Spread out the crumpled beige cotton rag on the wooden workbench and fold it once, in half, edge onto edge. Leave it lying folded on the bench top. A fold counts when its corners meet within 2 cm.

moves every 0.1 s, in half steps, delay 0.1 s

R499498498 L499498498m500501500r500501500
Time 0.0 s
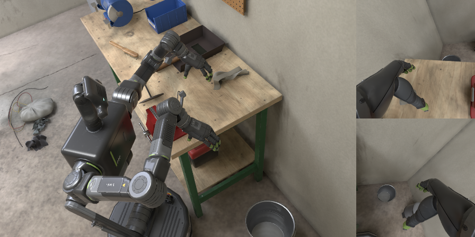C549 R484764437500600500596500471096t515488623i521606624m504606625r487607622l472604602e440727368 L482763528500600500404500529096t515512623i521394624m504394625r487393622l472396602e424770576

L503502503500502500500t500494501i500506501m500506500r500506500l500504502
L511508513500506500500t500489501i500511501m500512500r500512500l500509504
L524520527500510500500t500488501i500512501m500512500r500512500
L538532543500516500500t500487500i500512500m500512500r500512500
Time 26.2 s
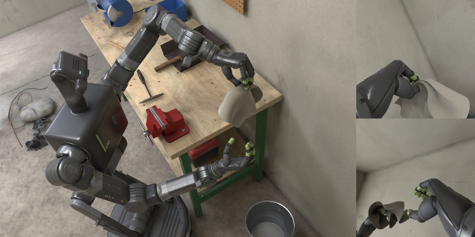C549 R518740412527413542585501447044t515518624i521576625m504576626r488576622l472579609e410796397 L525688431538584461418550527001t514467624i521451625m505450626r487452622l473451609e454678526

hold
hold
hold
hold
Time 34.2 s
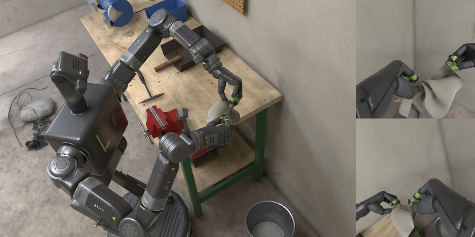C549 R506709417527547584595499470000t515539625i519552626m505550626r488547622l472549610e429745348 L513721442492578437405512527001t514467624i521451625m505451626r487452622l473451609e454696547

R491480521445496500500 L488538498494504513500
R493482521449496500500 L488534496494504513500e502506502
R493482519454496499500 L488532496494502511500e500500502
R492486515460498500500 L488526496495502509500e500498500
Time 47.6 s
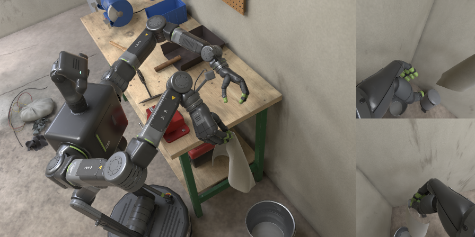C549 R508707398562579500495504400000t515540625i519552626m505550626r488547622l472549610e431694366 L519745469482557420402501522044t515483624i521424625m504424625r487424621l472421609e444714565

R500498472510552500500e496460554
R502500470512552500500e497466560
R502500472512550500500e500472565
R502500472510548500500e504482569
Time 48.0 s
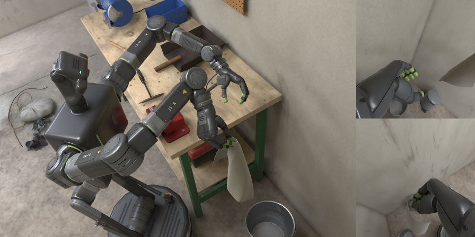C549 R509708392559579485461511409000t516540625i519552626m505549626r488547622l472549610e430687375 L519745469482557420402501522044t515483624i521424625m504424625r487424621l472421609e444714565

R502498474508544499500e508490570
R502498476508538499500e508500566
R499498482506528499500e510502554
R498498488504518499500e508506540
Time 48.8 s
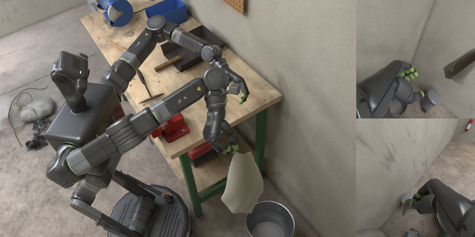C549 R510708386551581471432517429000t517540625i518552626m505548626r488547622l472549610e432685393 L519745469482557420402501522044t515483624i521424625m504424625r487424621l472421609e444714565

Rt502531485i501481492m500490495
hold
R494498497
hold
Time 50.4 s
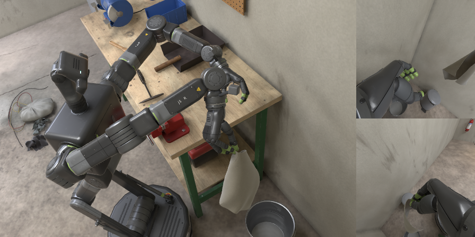C549 R509708386551581471432517429000t517540625i520550626m502548626r488547622l472549610e432685393 L519745469482557420402500522044t515483624i521424625m504424625r487424621l472421609e444714565

hold
hold
hold
hold
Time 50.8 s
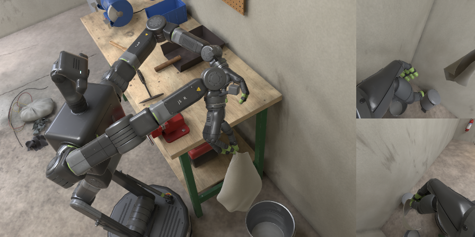C549 R509708386551581471432517429000t517540625i520550626m502548626r488547622l472549610e432685393 L519745469482557420402500522044t515483624i521424625m504424625r487424621l472421609e444714565

hold
hold
hold
hold
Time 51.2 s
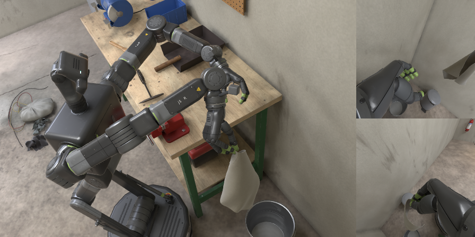C549 R509708386551581471432517429000t517540625i520550626m502548626r488547622l472549610e432685393 L519745469482557420402500522044t515483624i521424625m504424625r487424621l472421609e444714565

hold
hold
hold
hold
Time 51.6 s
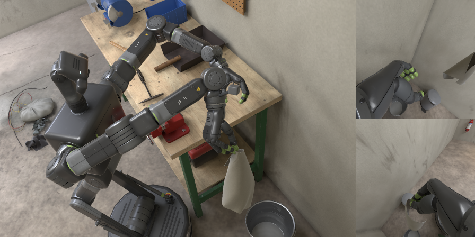C549 R509708386551581471432517429000t517540625i520550626m502548626r488547622l472549610e432685393 L519745469482557420402500522044t515483624i521424625m504424625r487424621l472421609e444714565

hold
hold
hold
hold
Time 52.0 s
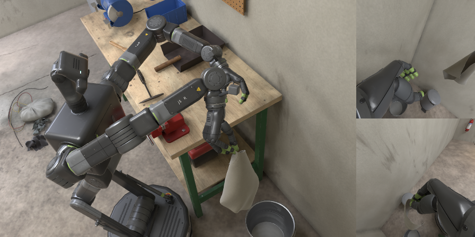C549 R509708386551581471432517429000t517540625i520550626m502548626r488547622l472549610e432685393 L519745469482557420402500522044t515483624i521424625m504424625r487424621l472421609e444714565

hold
hold
hold
hold
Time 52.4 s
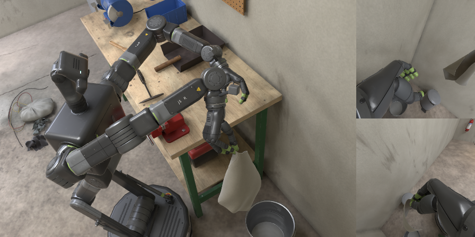C549 R509708386551581471432517429000t517540625i520550626m502548626r488547622l472549610e432685393 L519745469482557420402500522044t515483624i521424625m504424625r487424621l472421609e444714565

hold
hold
hold
hold
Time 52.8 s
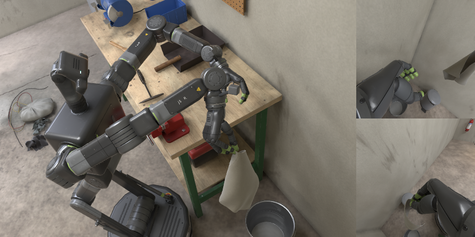C549 R509708386551581471432517429000t517540625i520550626m502548626r488547622l472549610e432685393 L519745469482557420402500522044t515483624i521424625m504424625r487424621l472421609e444714565

hold
hold
hold
hold
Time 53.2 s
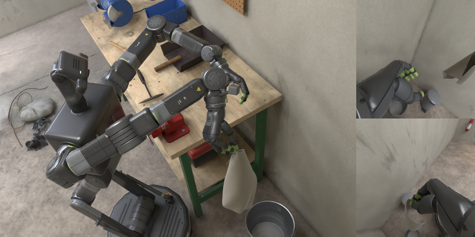C549 R509708386551581471432517429000t517540625i520550626m502548626r488547622l472549610e432685393 L519745469482557420402500522044t515483624i521424625m504424625r487424621l472421609e444714565

hold
hold
hold
hold
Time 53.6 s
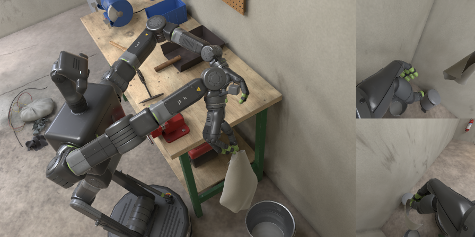C549 R509708386551581471432517429000t517540625i520550626m502548626r488547622l472549610e432685393 L519745469482557420402500522044t515483624i521424625m504424625r487424621l472421609e444714565

hold
hold
hold
hold
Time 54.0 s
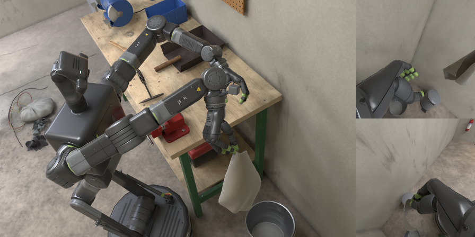C549 R509708386551581471432517429000t517540625i520550626m502548626r488547622l472549610e432685393 L519745469482557420402500522044t515483624i521424625m504424625r487424621l472421609e444714565

hold
hold
hold
hold
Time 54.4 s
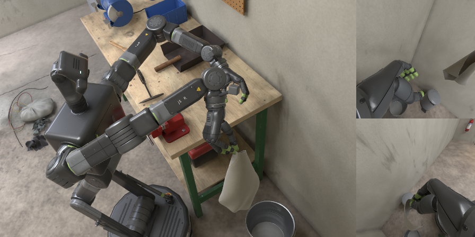C549 R509708386551581471432517429000t517540625i520550626m502548626r488547622l472549610e432685393 L519745469482557420402500522044t515483624i521424625m504424625r487424621l472421609e444714565

hold
hold
hold
hold
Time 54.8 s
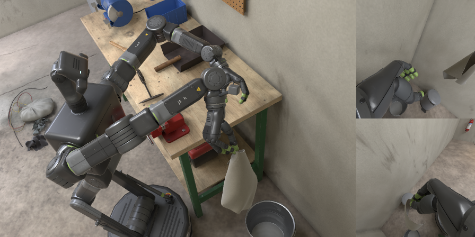C549 R509708386551581471432517429000t517540625i520550626m502548626r488547622l472549610e432685393 L519745469482557420402500522044t515483624i521424625m504424625r487424621l472421609e444714565

hold
hold
hold
hold
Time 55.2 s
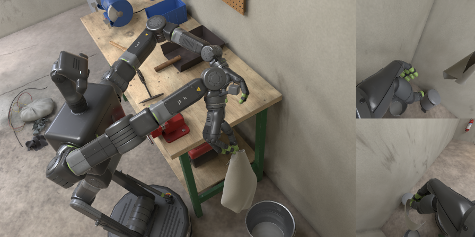C549 R509708386551581471432517429000t517540625i520550626m502548626r488547622l472549610e432685393 L519745469482557420402500522044t515483624i521424625m504424625r487424621l472421609e444714565

hold
hold
hold
hold
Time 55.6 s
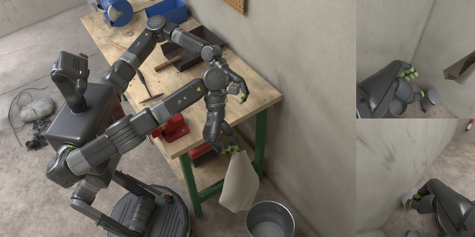C549 R509708386551581471432517429000t517540625i520550626m502548626r488547622l472549610e432685393 L519745469482557420402500522044t515483624i521424625m504424625r487424621l472421609e444714565

hold
hold
hold
hold
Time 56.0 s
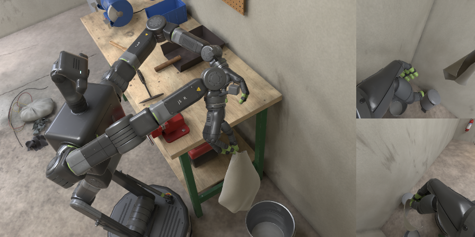C549 R509708386551581471432517429000t517540625i520550626m502548626r488547622l472549610e432685393 L519745469482557420402500522044t515483624i521424625m504424625r487424621l472421609e444714565

L496498499
L495498503500498500500
L495498509502498498500
L496500516507498497500
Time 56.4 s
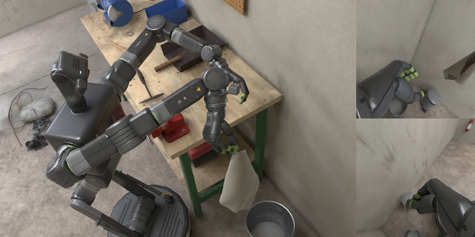C549 R509708386551581471432517429000t517540625i520550626m502548626r488547622l472549610e432685393 L518745470483557420402500521044t515483624i521424625m504424625r487424621l472421609e444714565

L494502523509496497500
L494502527510496498500
L493504533512494498500
L492506539515494496500
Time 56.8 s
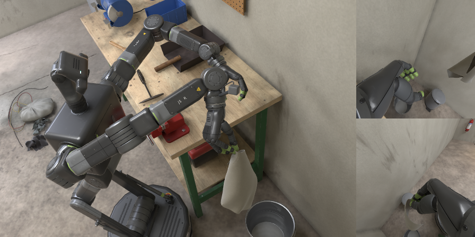C549 R509708386551581471432517429000t517540625i520550626m502548626r488547622l472549610e432685393 L518746475486562423402501519044t515483624i521424625m504424625r487424621l472421609e441714567

L491508543515492494500e473502518
L491510547515490494500e469500520
L493510549515490496500
L492514553517488496500
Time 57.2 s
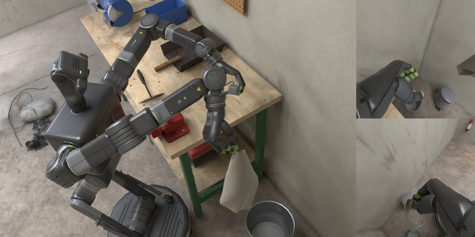C549 R509708386551581471432517429000t517539625i520550626m502548626r488547622l472549610e432685393 L517748485493570429401503513044t515483624i521424625m504424625r487424621l472421609e436714570

L492516553517486494500e469518520
L492516553517484494500e467518519
L493516547515484496500e471524518
L491520543514482498500e473530516
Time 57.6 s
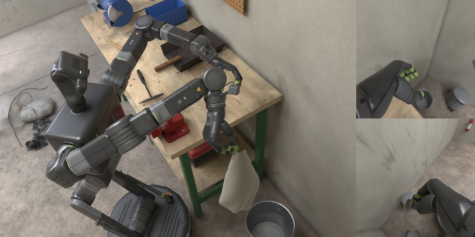C549 R509708386551581471432517429000t517539625i520550626m502548626r488547622l472549610e432685393 L516752496501577437400505503044t515483624i521424625m504424625r487424621l472421609e429717574

L492520539512478500500e478532513
L493520533510474501500e482532509
L496518526506472501500e485536508
L497514520504470499500e493540505
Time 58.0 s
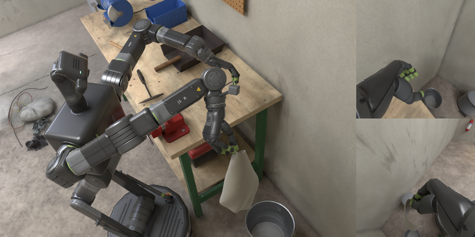C549 R509708386551581471432517429000t517539625i520550626m502548626r488547622l472549610e432685393 L516757504511582443401505488044t515483624i521424625m504424625r487424621l472421609e425723577

L500510514503470496500e496538501
Re501502506 L505502509499470494500e502536498
L508494501498468490500e511538494
R496496499 L512484490494470485500e515542492
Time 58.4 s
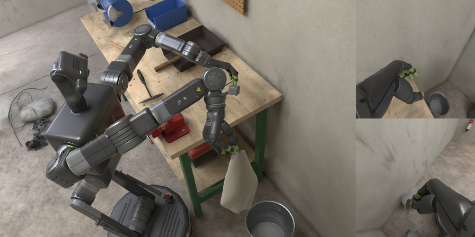C549 R509708386551581471432517429000t517539625i520550626m502548626r488547622l472549610e432685393 L517759507525581447406507467044t515483624i521424625m504424625r487424621l472421609e424730578

L513488478491472482500e524544485
L516500462486476484500e534550479
L517508444482482483500e541554472
L513512425480488483500e548554463
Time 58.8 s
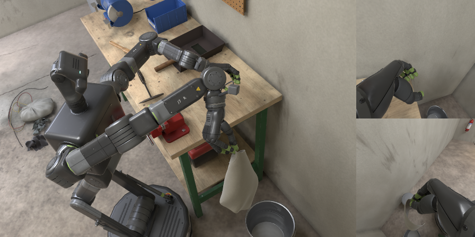C549 R509708386551581471432517429000t517539625i520550626m502548626r488547622l472549610e432685393 L521758502543574448415514450044t515483624i521424625m504424625r487424621l472421609e428740575

L509510410480494483500e553550455
L503500397482498483500e558542452
L496490392483502481500e558532448
L490480391483504479500e556522448
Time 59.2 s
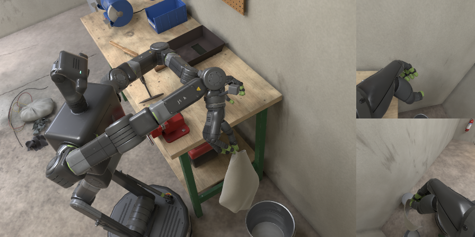C549 R509708386551581471432517429000t517540625i520550626m502548626r488547622l472549610e432685393 L524759484553561441419517444044t515483624i521424625m504424625r487424621l472421609e439750567

L482474388481506477500e554518447
L476472391483510479500e553508445
L471474395485512482500e548504447
L466476400487514482500e544502448
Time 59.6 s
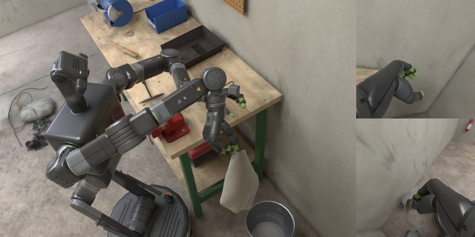C549 R509708386551581471432517429000t517540625i520550626m502548626r488547622l472549610e432685393 L521754462558546432419522446044t515483624i521424625m504424625r487424621l472421609e450754556

L464480406488514484500e542496450
L460482413490514484500e537496453
L461482423492514487500e531494458
L463486436494514489500e523496465
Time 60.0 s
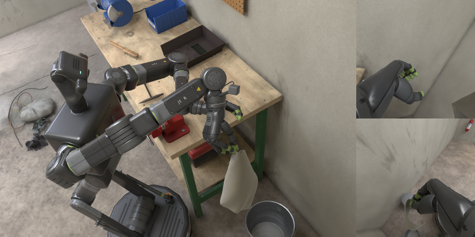C549 R509708386551581471432517429000t517540625i520550626m502548626r488547622l472549610e432685393 L515750446556535425417527451044t515483624i521424625m504424625r487424621l472421609e459754545

L468488447493512491500e521494471
L470490455495510493500e518492474
L477490466497508493500e513494482
L483492477497506495500e506498487
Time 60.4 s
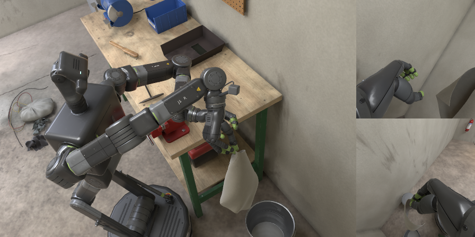C549 R509708386551581471432517429000t517540625i520550626m502548626r488547622l472549610e432685393 L509747433551528419415531457044t515483624i521424625m504424625r487424621l472421609e464753539

L490498488e503500494
hold
L496498497
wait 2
L492500485498494498500
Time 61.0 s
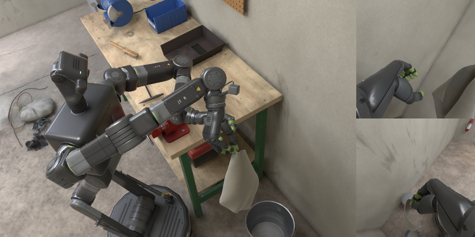C549 R509708386551581471432517429000t517540625i520550626m502548626r488547622l472549610e432685393 L507747431550526417415532458044t515483624i521424625m504424625r487424621l472421609e465752537

L486502470497486495500
L480508442495474493500
L477510426493466491500
L471514411491460491500
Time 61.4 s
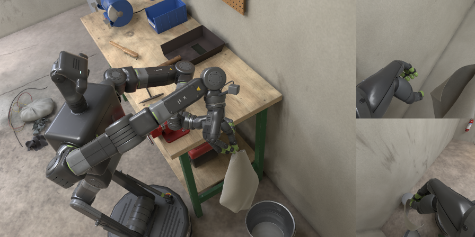C549 R509708386551581471432517429000t517540625i520550626m502548626r488547622l472549610e432685393 L506748426558523422420533450044t515483624i521424625m504424625r487424621l472421609e468757527

L475514411491458491500e481572329
L490512422493462493500e467564354
L507512438497470495500
L521508457498478498500
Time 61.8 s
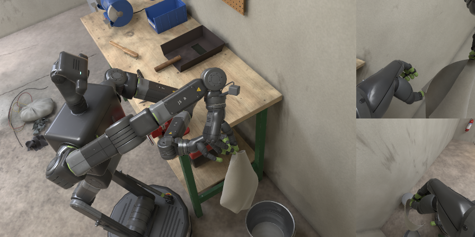C549 R509708385551581471432518429000t517540625i520550626m502548626r488547622l472549610e432685393 L503750410578515439438534429044t515483624i521424625m504424625r487424621l472421609e466770495

L527504468500486500500
L529502480500494500500
L526500488
L515500494
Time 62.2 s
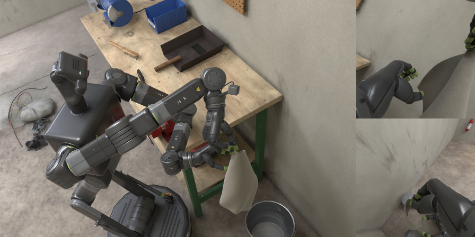C549 R509708385551581471432518429000t517540625i520550626m502548626r488547622l472549610e432685393 L509752403584514448446534423044t515483624i521424625m504424625r487424621l472421609e464771484

hold
hold
hold
hold
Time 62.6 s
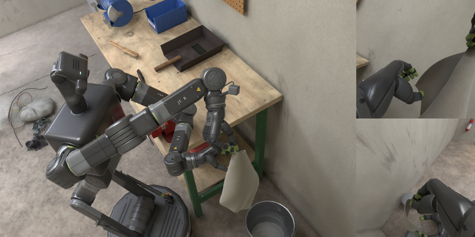C549 R509708386551581471432518429000t517540625i520550626m502548626r488547622l472549610e432685393 L511752402584514448446534423044t515483624i521424625m504424625r487424621l472421609e464770483

hold
hold
hold
hold
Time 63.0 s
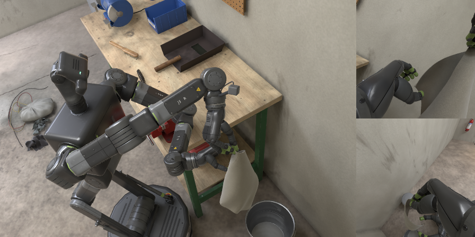C549 R509708385551581471432518429000t517540625i520550626m502548626r488547622l472549610e432685393 L511752402584514447446534423044t515483624i521424625m504424625r487424621l472421609e464770483

Lt500495500i500504500m500504500r500504500l500505500
Li500505500m500505500l500506500
Lt500495500i500505500m500505500r500504500l500506500
Lt500496500i500505500m500505500r500504500l500505500
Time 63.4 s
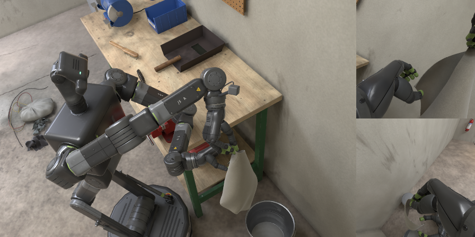C549 R509708385551581471432518429000t517540625i520550626m502548626r488547622l472549610e432685393 L511752402584514447446534423038t515480624i521427625m504427625r487427621l472425609e464770483

Lt500496500i500505500m500505500r500504500l500505500
Lt500496500i500505500m500505500r500504500l500505500
Lt500496500i500505500m500505500r500504500l500505500
Lt500496500i500505500m500505500r500504500l500505500
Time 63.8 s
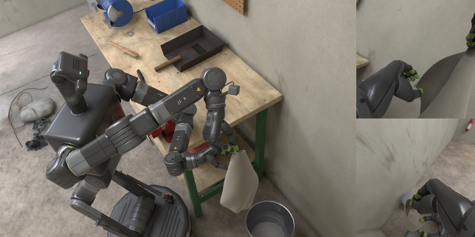C549 R509708385551581471432518429000t517540625i520550626m502548626r488547622l472549610e432685393 L511752402584514447446534423027t515475624i521433625m504433625r487431621l472431609e464770483

Lt500495500i500505500m500505500r500504500l500505500
Lt500495500i500505500m500505500r500504500l500505500
Lt500495500i500505500m500505500r500504500l500505500
Lt500495500i500505500m500505500r500504500l500505500
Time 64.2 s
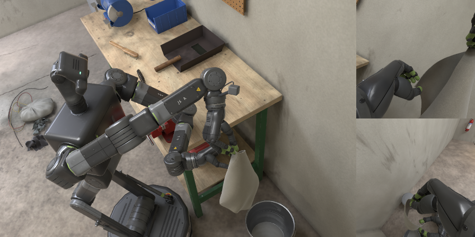C549 R509708385551581471432518429000t517540625i520550626m502548626r488547622l472549610e432685393 L511752402584514447446534423015t515470624i521439625m504439625r487436621l472438609e464770483

Lt500495500i500505500m500505500r500504500l500505500
Lt500495500i500506500m500505500r500504500l500505500
Lt500495500i500506500m500505500r500504500l500505500
Lt500495500i500506499m500505500r500504500l500505500
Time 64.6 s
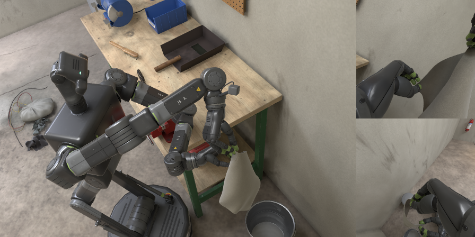C549 R509708385551581471432518429000t517540625i520550626m502548626r488547622l472549610e432685393 L511752402584514447446534423003t515464625i521445626m504445625r487441621l472444609e464770483

Lt500494500i500506499m500506500r500504500l500505500
Lt500492499i500506498m500506499r500505500
Lt501488496i499508497m500504498r500508500
Lt502475491i498514495m501507496
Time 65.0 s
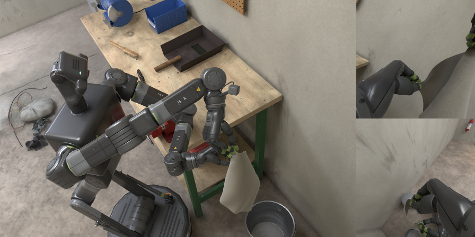C549 R509708385551581471432518429000t517540625i520550626m502548626r488547622l472549610e432685393 L511752402584514447446534423000t515463626i521449626m504450627r487447621l472450609e464770483

Lt504465484i498519492m501509495
Lt504465483m501509495
Li499520491
hold
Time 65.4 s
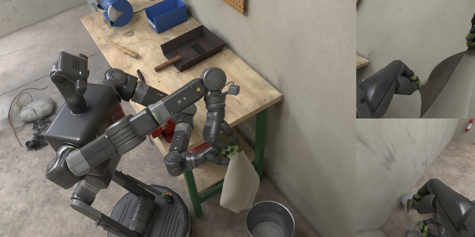C549 R509708385551581471432518429000t517540625i520550626m502548626r488547622l472549610e432685393 L511752402584514447446534423000t514461625i520449626m504452625r487453621l472451609e464770483

hold
Lt504467484i497519491
hold
hold
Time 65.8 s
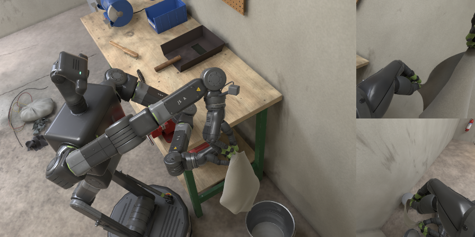C549 R509708385551581471432518429000t517540625i520550626m502548626r488547622l472549610e432685393 L511752402584514447446534423000t515460625i522449626m504453625r487453621l472451609e464770483

hold
hold
hold
hold
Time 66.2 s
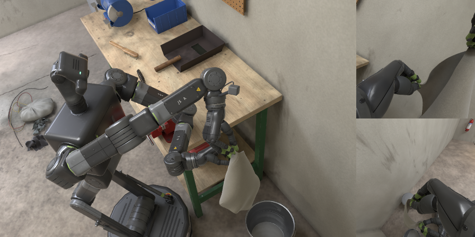C549 R509708385551581471432518429000t517540625i520550626m502548626r488547622l472549610e432685393 L511752402584514447446534423000t514460625i522448626m504453625r487453621l472451609e464770483

hold
hold
hold
hold
